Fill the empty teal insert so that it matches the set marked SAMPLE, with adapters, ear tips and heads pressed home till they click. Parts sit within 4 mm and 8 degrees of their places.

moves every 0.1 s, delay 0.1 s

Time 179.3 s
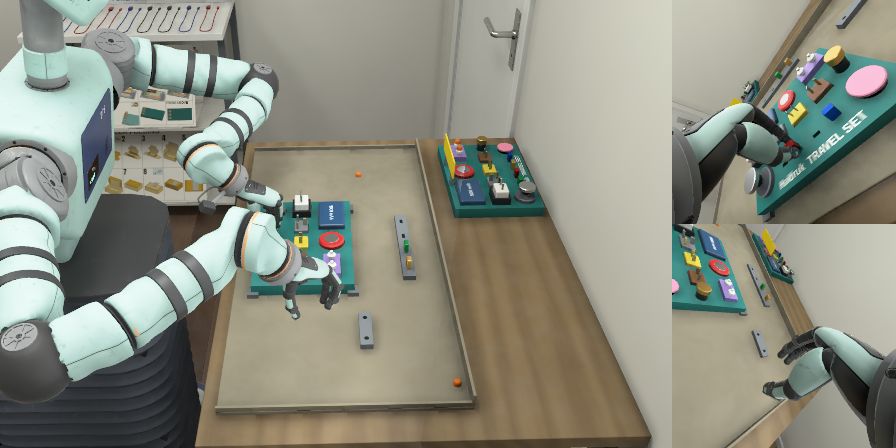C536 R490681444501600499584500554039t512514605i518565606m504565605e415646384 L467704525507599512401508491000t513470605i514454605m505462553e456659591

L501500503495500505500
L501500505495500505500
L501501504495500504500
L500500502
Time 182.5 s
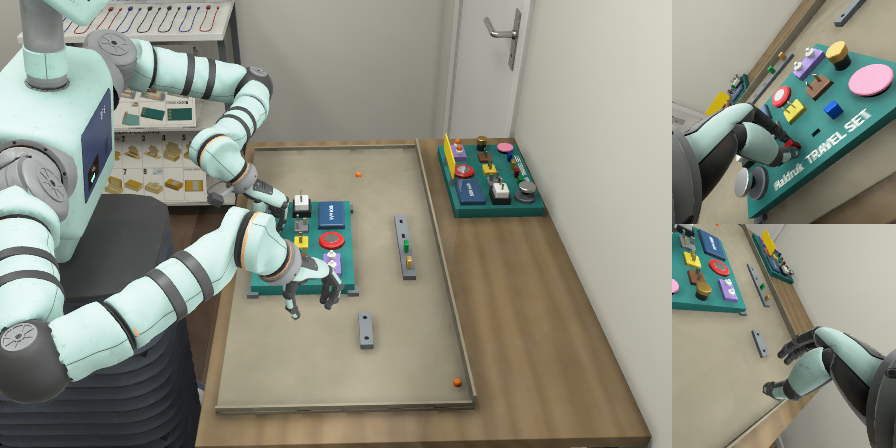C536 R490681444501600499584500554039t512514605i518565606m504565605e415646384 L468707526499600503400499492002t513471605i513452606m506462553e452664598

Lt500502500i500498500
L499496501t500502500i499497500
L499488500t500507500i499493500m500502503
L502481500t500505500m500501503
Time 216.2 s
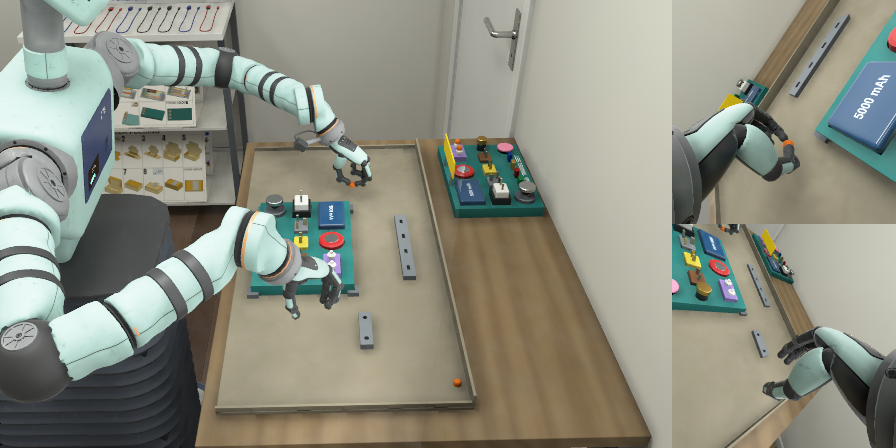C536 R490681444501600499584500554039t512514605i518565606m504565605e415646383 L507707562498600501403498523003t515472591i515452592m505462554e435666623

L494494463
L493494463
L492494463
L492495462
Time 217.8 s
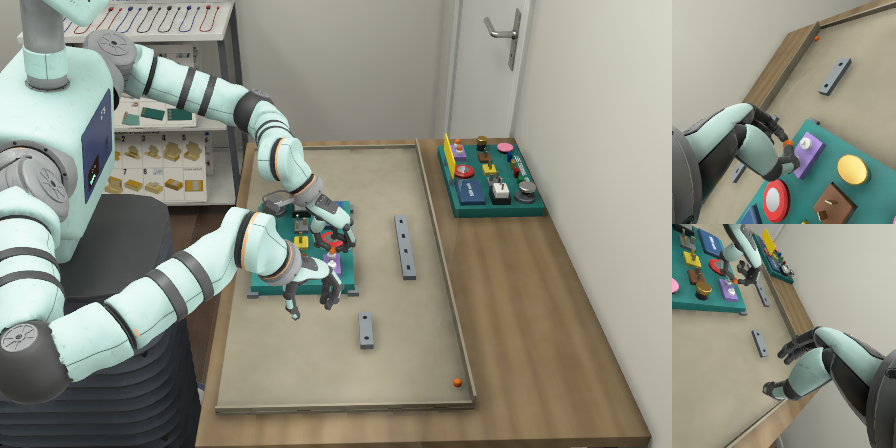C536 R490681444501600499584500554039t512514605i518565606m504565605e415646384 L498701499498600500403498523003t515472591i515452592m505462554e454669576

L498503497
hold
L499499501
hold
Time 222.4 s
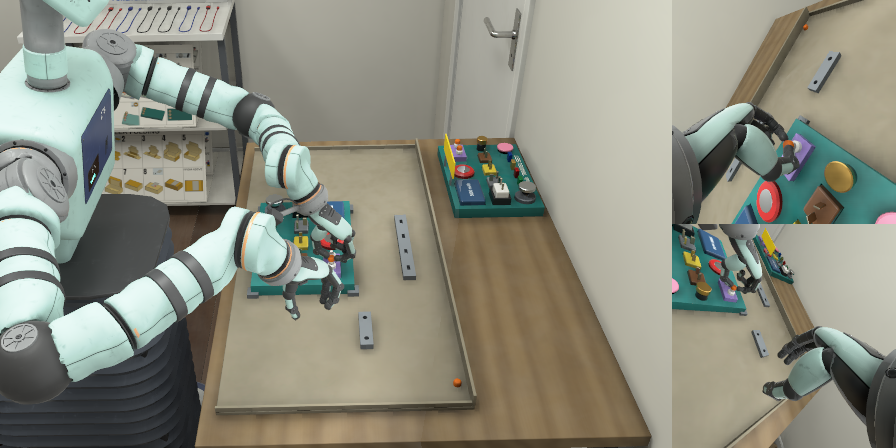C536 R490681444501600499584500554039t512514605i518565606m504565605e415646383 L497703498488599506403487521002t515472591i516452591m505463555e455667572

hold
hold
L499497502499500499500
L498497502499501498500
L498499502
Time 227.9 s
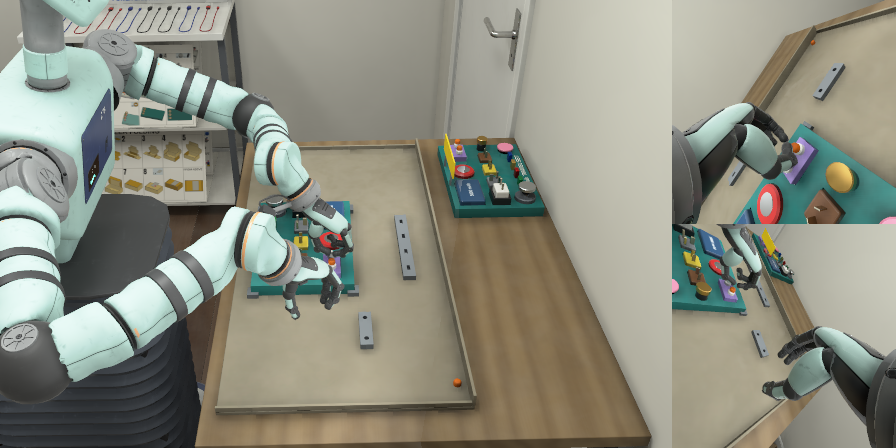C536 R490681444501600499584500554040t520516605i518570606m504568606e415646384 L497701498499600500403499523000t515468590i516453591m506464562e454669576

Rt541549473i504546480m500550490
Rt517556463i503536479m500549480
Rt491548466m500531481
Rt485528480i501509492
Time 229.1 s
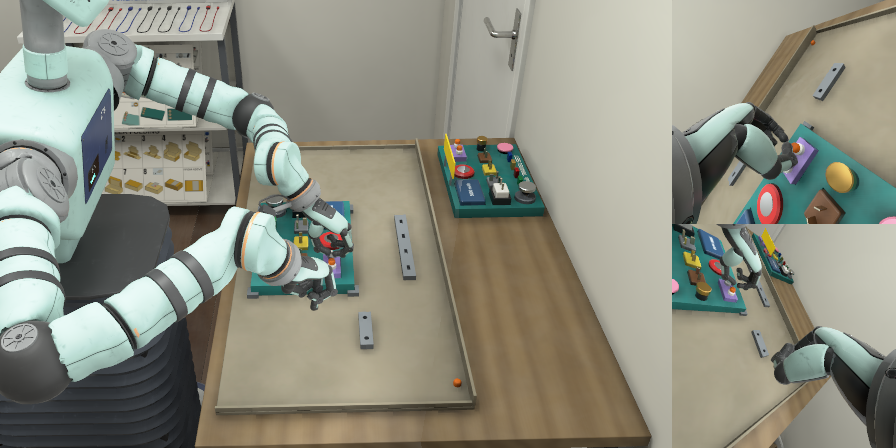C536 R490681444501600499584500554000t523542570i514543605m505537567e415646383 L497701498499600500403499523000t515468590i516453591m506464562e454669576

Ri501495499m500499495
R504500500500501499500t498499499 L498497505
R513503498501503497500t499499499i500499500 L498494513
R524507496501505494500 L497491525500502500500t500506500i499494500
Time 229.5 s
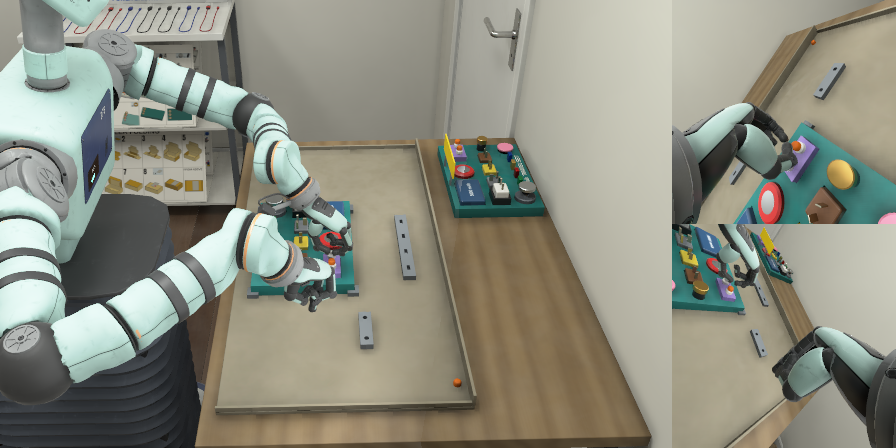C536 R493682443502600500585498552000t518538568i515539604m505536562e416648384 L497700500499600500403499523000t515468590i516453591m506464562e454669578

R534514494502507491500i500501500 L495489538500503500500t500511500i499488500e497495537
R540519493502509489500 L495489546500504500500t499513500i498487500
R542522493502510488500 L494490549500504500500
R543523493503510488500 L494490551501504501500
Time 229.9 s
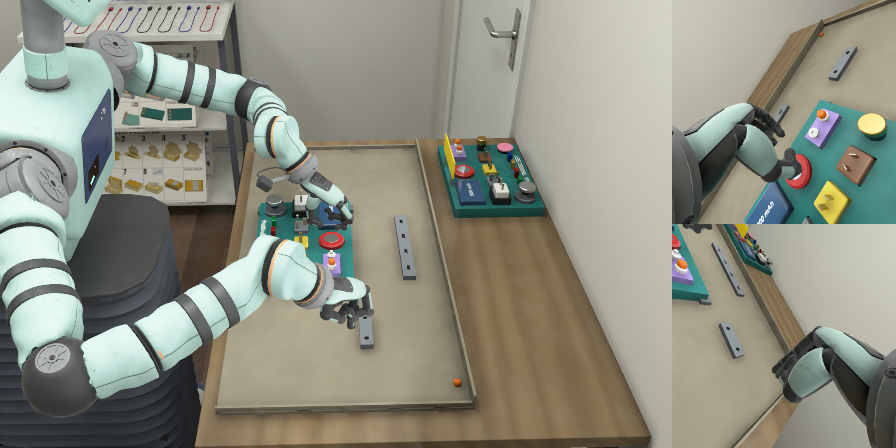C536 R510691440516599502590484541000t518537567i515538604m505536562e422660389 L495696519500600500404500528016t514480590i514440591m506464562e451667597

R544522492504510488500i500501500 L493490551501504501500i500499500
R545521492504510487500 L494489551500504501500
R545522492504510487500i500501500 L495488550500504501500
R544521491504510488500i500501500 L495489550501504500500
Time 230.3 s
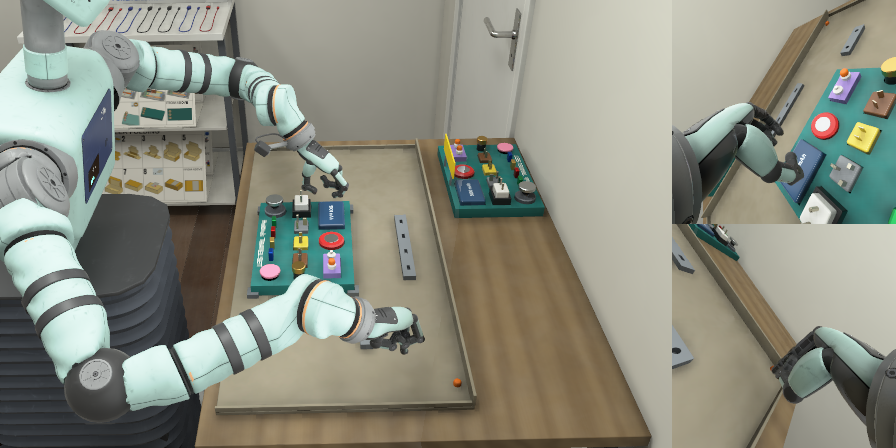C536 R531701437533594506591467526000t518537567i515538604m505536562e428673399 L492692540499600500406499534018t514482590i514439591m506464562e441663617

R543520492504509488500 L494491550501504500500
R535517494503507490500i499500500 L493491550500504501500
R524513495502506493500 L493491550500504501500
R513508497502504495500i500501501 L493490550500504500500
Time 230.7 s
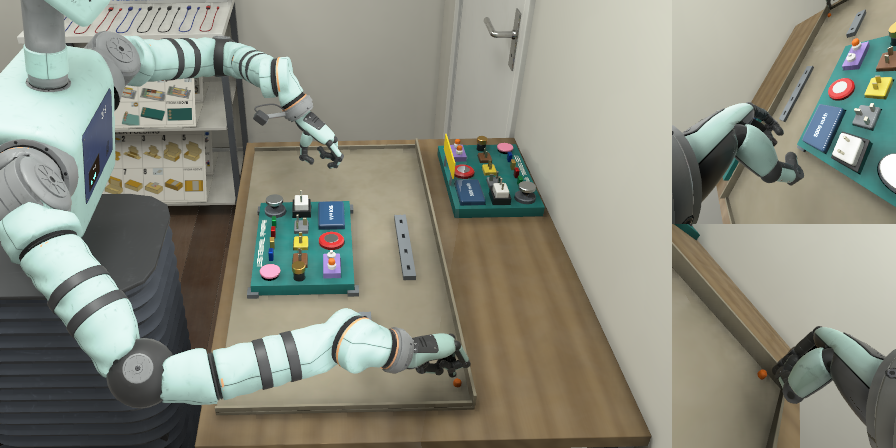C536 R547710434545589506588455515000t518537567i515538604m505536562e435679410 L490688562499600500408499540018t514482590i514439591m506464562e427657633

R505502499i500502501 L493490549501504500500
L493491549501503500500e466483521
L494490549500503501500e467483517
L495490548500504501500
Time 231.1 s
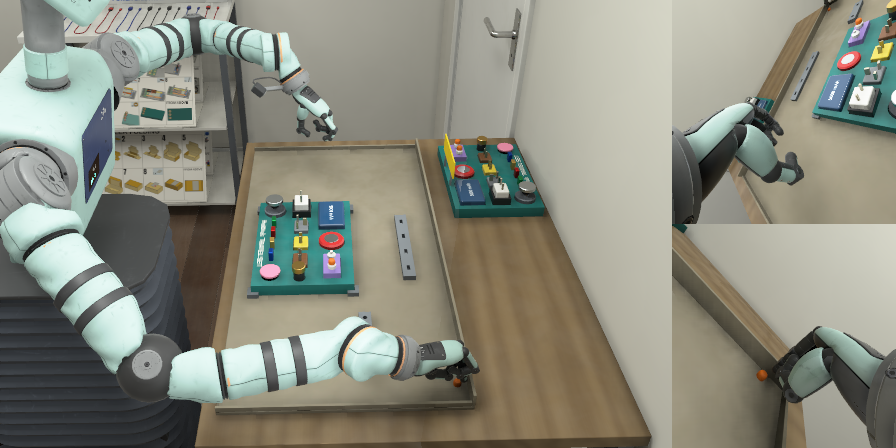C536 R548710434547588507587452513000t518537567i515540605m505536562e436680412 L487685584499600500411499545018t514482590i514439591m506464562e410648643

L496490546500504500500
L496493538501503500500
L496496526501502500500
L497498515
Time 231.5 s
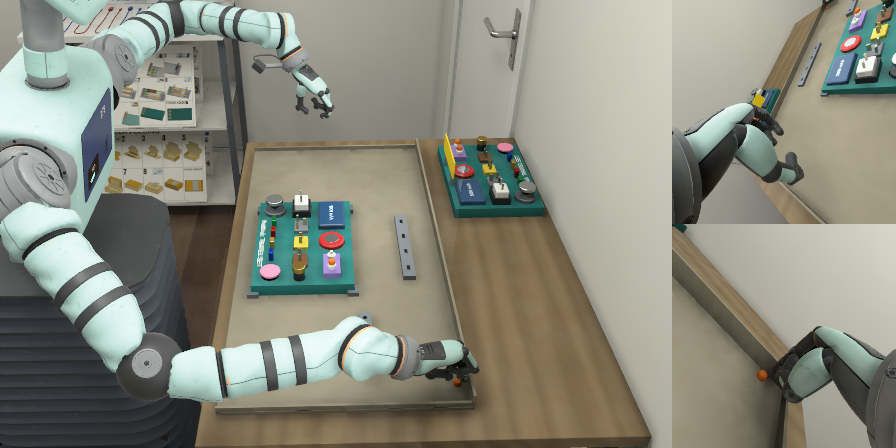C536 R548710434547588507587452513000t518537567i515540605m505536562e436680412 L485682601499600500413499550018t514482590i514439591m506464562e400640647

hold
hold
hold
hold
hold
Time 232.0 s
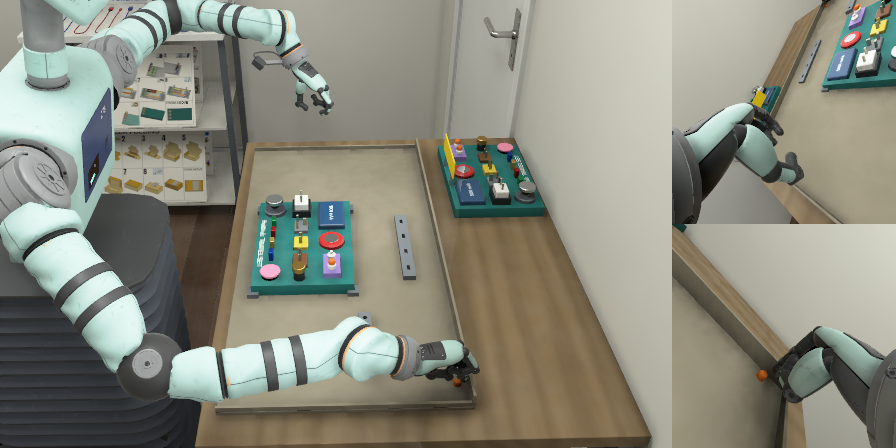C536 R548710434547588507587452513000t518537567i515540605m505536562e436680412 L485682602499600501413499550018t514482590i514439591m506464562e399640647

R499498499 L498499499
hold
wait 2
R498504500
R497509500
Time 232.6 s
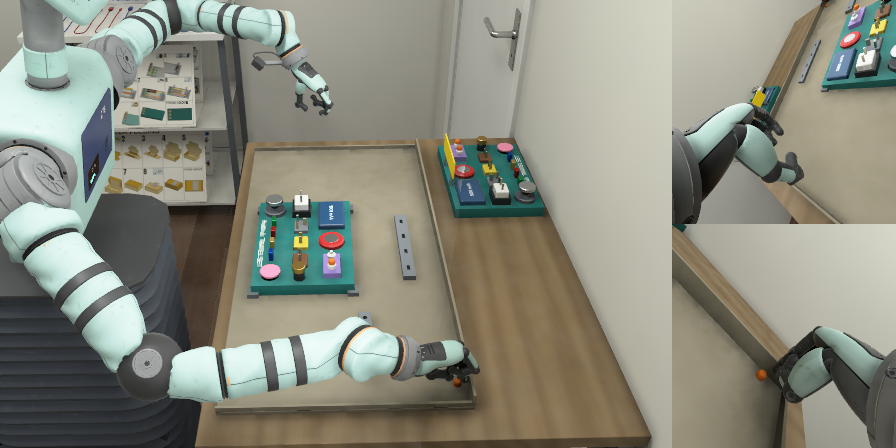C536 R548711434547588507587452513000t518537567i515540605m505536562e436680412 L485682602499600501413499550018t514482590i514439591m506464562e399640647

R498507500
R499503499
R498500500
R497499502
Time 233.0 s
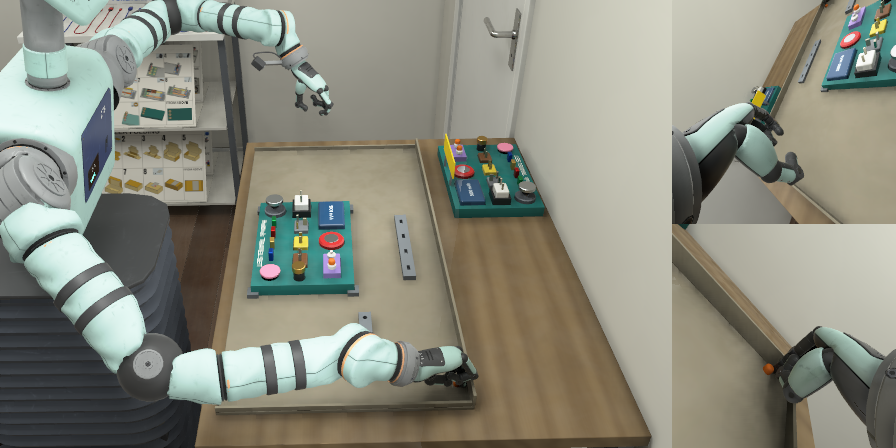C536 R548714434547588507587452513000t518537567i515540605m505536562e436681412 L485682602499600501413499550018t514482590i514439591m506464562e399640647

R496498503
R495498503
R494498504
R493498505
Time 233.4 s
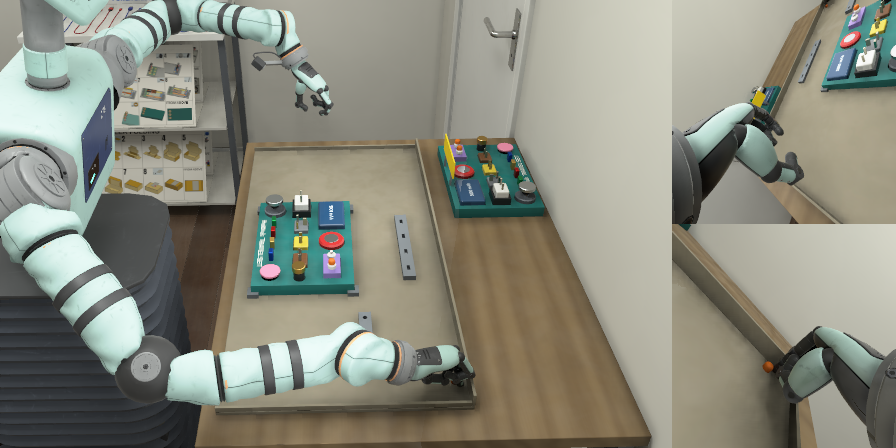C536 R547714435547588507587452513000t518537567i515540605m505536562e434683412 L485682602499600501413499550018t514482590i514439591m506464562e399640647

R493499505
R494498504
R494498505
R494499505
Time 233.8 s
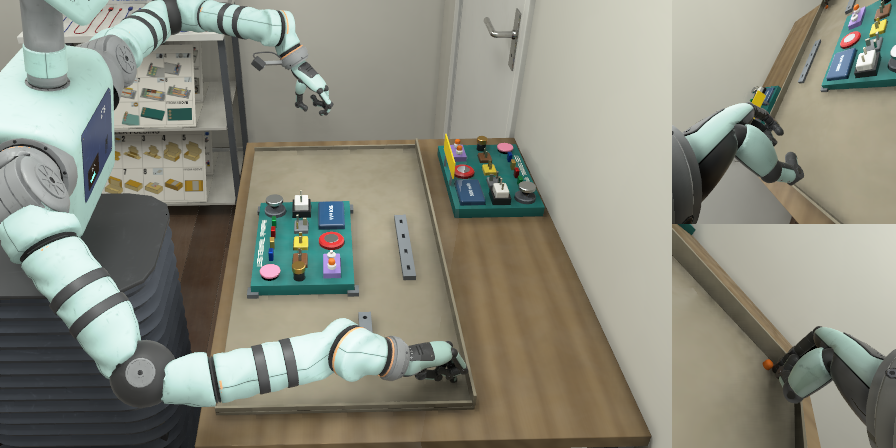C536 R544714437547588507587452513000t518537567i515540605m505536562e432685413 L485682602499600501413499550018t514482590i514439591m506464562e399640647

R494499504
R494499504
R493498505
R494498505
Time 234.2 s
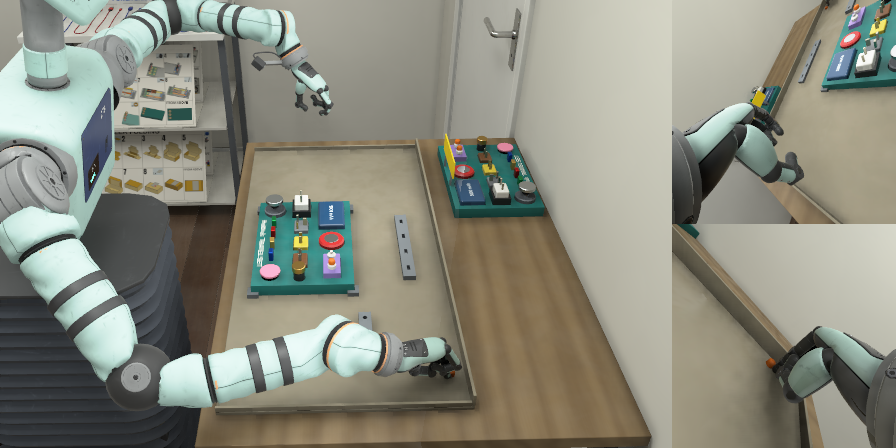C536 R542714439547588507587452513000t518537567i515540605m505536562e430687413 L485682602499600501413499550018t514482590i514439591m506464562e399640647

R496498503
R498498501
R500496499
R500492498
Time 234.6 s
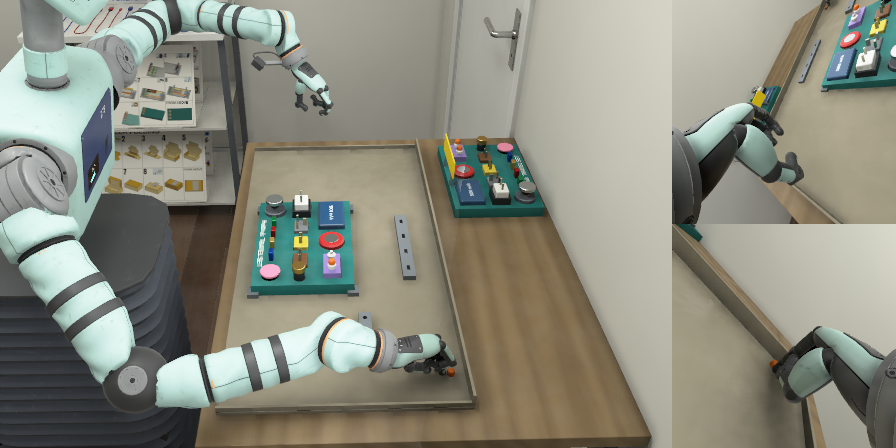C536 R541713440547588507587452513000t518537567i515540605m505536562e430687413 L485682602499600501413499550018t514482590i514439591m506464562e399640647

R500488498
R499485499
R499489500
hold
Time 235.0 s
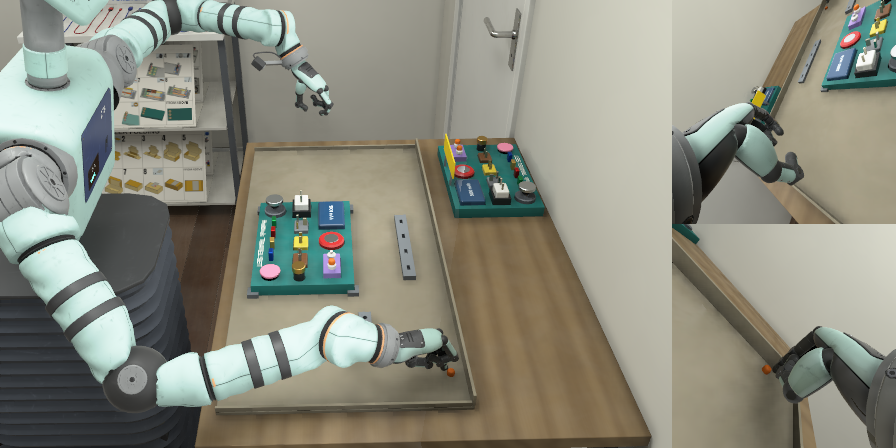C536 R541709440547588507587452513000t518537567i515540605m505536562e430686412 L485682602499600501413499550018t514482590i514439591m506464562e399640647

hold
hold
R500493500499500503500
R500487500499500507500
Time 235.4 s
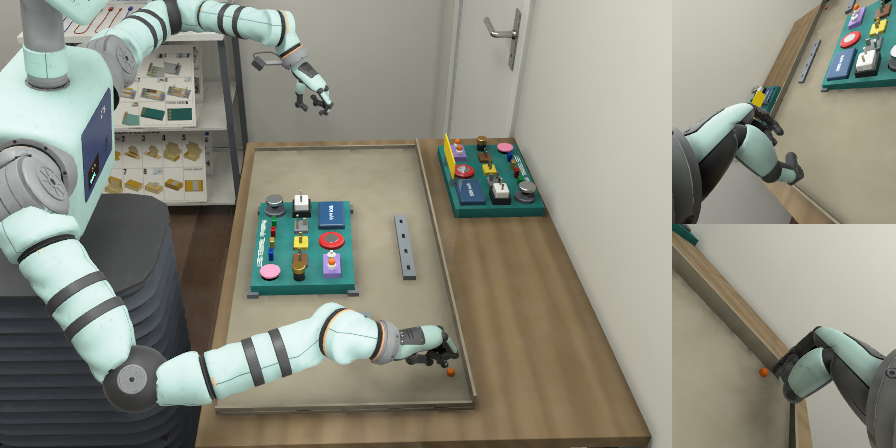C536 R541708440546589506588454513000t518537567i515540605m505536562e431685411 L485682602499600501413499550018t514482590i514439591m506464562e399640647

R500483500498500511500
R501479499498500514500
R501477500498500517500
R501477500497500518500
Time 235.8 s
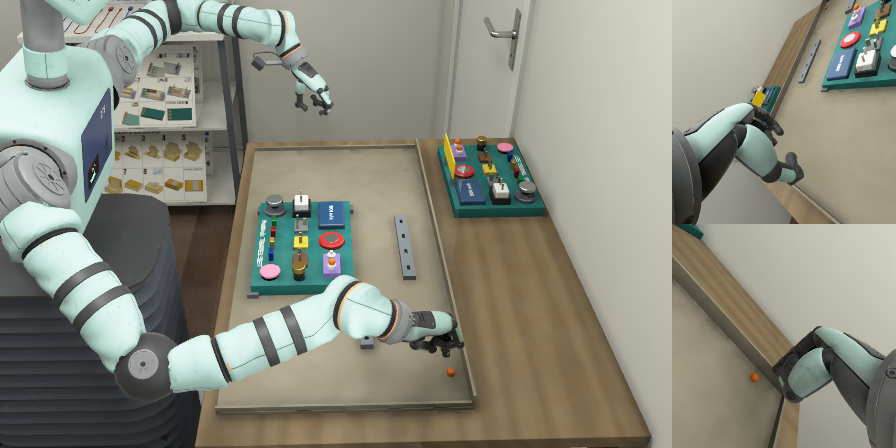C536 R541700440527596503595473514000t518537567i515540605m505536562e439675411 L485682602499600501413499550018t514482590i514439591m506464562e399640647

R501477500497500517500
R501479501497500516500
R501484501498500512500
R500490500499500508500
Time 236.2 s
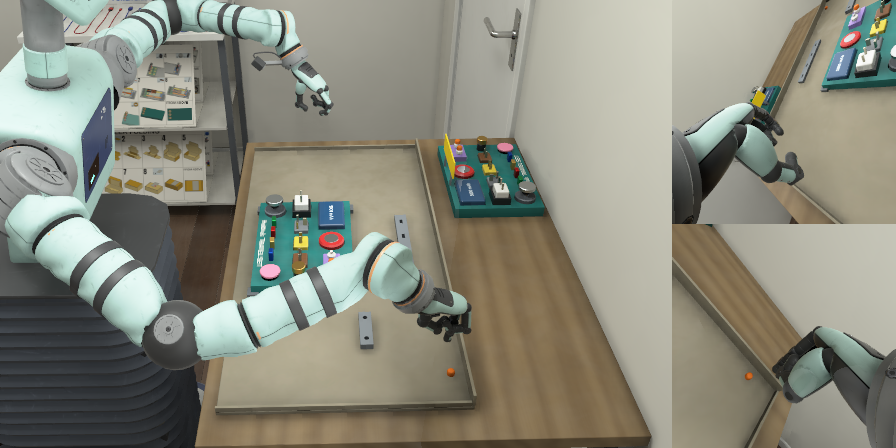C536 R542692440504600499599496515000t518537567i515540605m505536562e448665415 L485682602499600501413499550018t514482590i514439591m506464562e399640647

R499495500499500504500
hold
R499498499500500500500
hold
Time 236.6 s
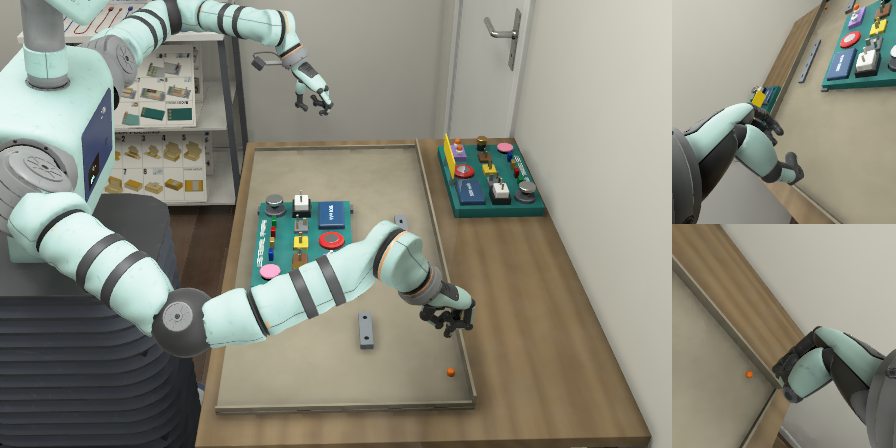C536 R542691440500600498599500515000t518537567i515540605m505536562e450663416 L485682602499600501413499550018t514482590i514439591m506464562e399640647

B500501500
B503508500
B508517499
B511521498
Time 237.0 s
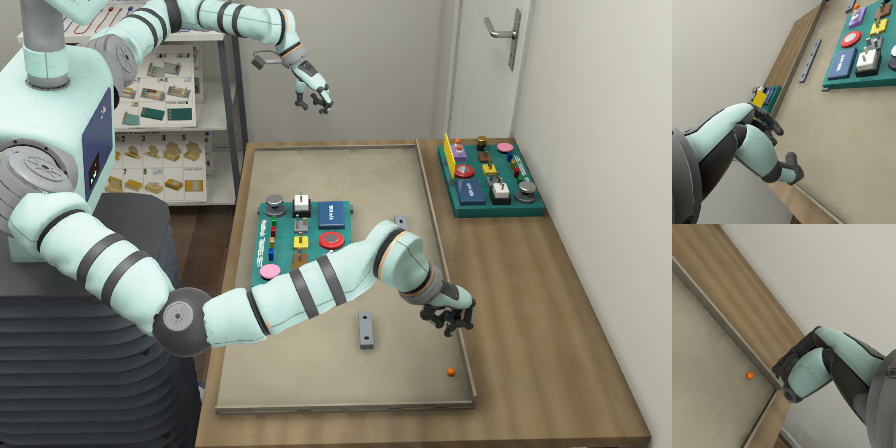C536 R543691442501600499599499515000t518537567i515540605m505536562e451663420 L486681604499600501413499550018t514482590i514439591m506464562e401640650

B508516499
hold
hold
hold
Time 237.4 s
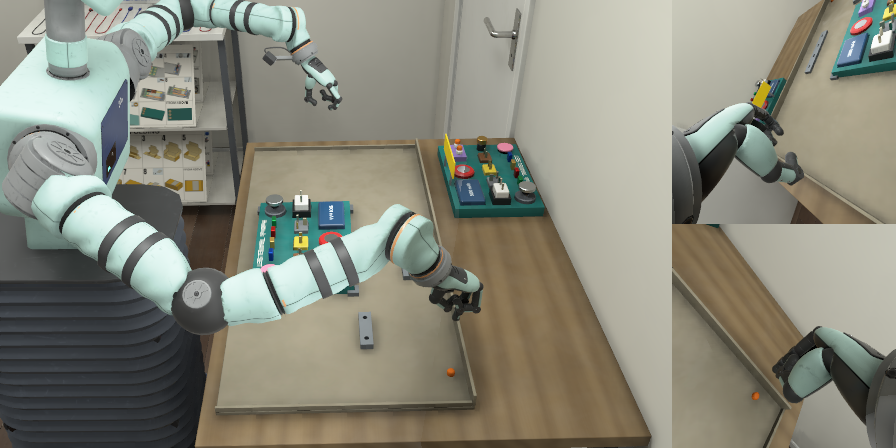C536 R546691448500600498599500515000t518537567i515540605m505536562e452663424 L489683610499600500413499550018t514482590i514439591m506464562e403639655

hold
hold
hold
hold
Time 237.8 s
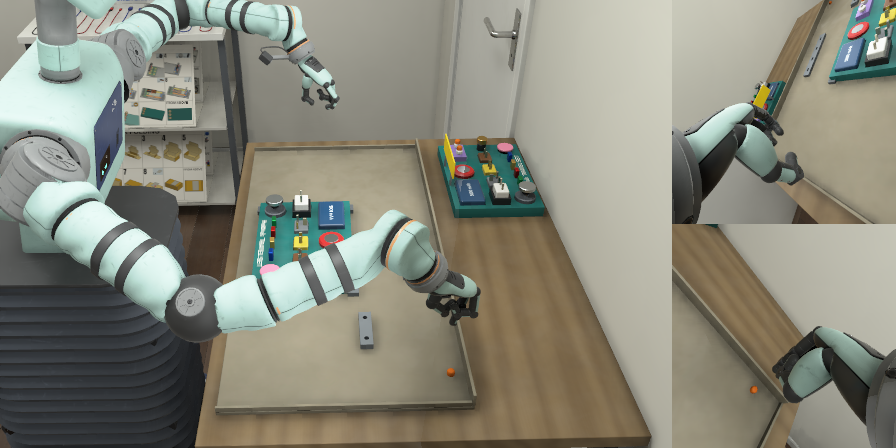C536 R545692447500600499599500515000t518537567i515540605m505536562e453663424 L489682609499600501413499550018t514482590i514439591m506464562e403640654

hold
hold
hold
R499497500 L499498500
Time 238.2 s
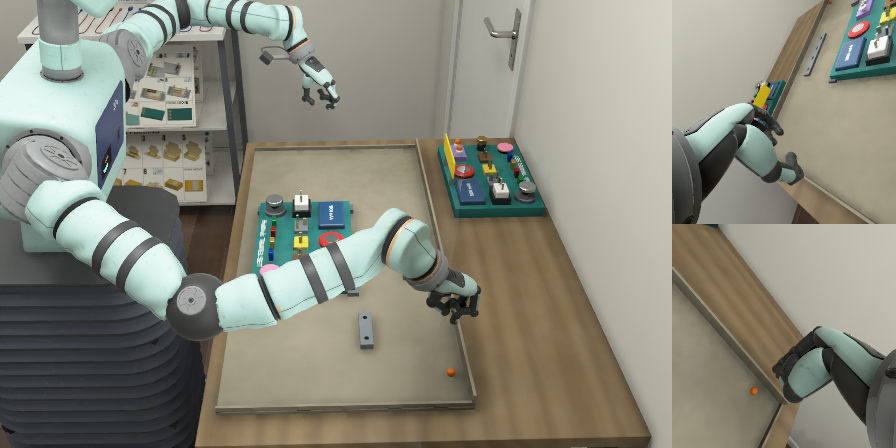C536 R545691447500600499599500515000t518537567i515540605m505536562e453663424 L489682609499600501413499550018t514482590i514439591m506464562e403640654

Re503503500 L499498500e502502500
R499497500e504508498 L499497500e502503500
Re506511496 Le502504500
Re506512495 Le502503500
